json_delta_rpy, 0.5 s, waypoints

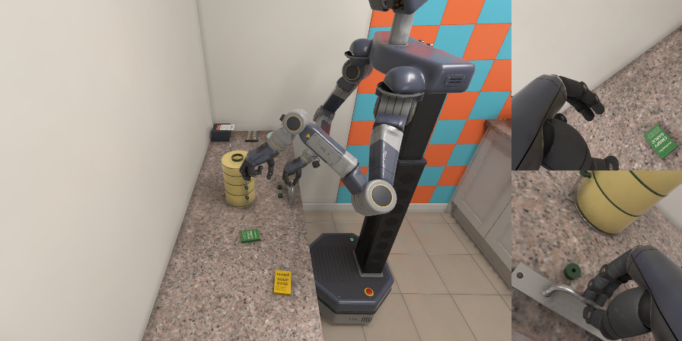R 359 -6 62, 0 0 -100, 100 0 0, 2, tips 15 38 124, 24 55 125, 7 55 125, -10 43 56, -22 42 51. L 504 282 323, 0 0 -100, -100 0 0, 51, tips 15 -14 124, 24 -79 125, 7 -80 125, -10 -40 66, -21 -39 60. Base. Camera 474 1012 872, 4 -81 -58, -100 -3 -3

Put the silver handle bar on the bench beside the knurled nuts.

{"right": {"position": {"x": 1.1, "y": -1.2, "z": -0.5}, "grip": 0.00, "thumb": {"thumb_x": 2.4, "thumb_y": 18.7, "thumb_z": -7.1}, "index": {"index_x": -2.0, "index_y": -9.2, "index_z": -3.7}, "middle": {"middle_x": -1.0, "middle_y": -11.0, "middle_z": -6.0}, "ring": {"ring_x": -0.4, "ring_y": -0.5, "ring_z": -0.3}, "little": {"little_x": 0.4, "little_y": 0.0, "little_z": -0.1}}, "left": {"position": {"x": 0.0, "y": -0.1, "z": 0.1}, "thumb": {"thumb_x": 0.2, "thumb_y": -0.6, "thumb_z": 0.0}, "index": {"index_x": 0.0, "index_y": -0.2, "index_z": 0.0}, "middle": {"middle_x": 0.0, "middle_y": -0.3, "middle_z": 0.0}, "ring": {"ring_x": -0.1, "ring_y": -0.2, "ring_z": -0.5}, "little": {"little_x": 0.2, "little_y": 0.0, "little_z": 0.0}}, "base": {"forward": 0.1, "left": 0.1, "turn_left": 0.0}}
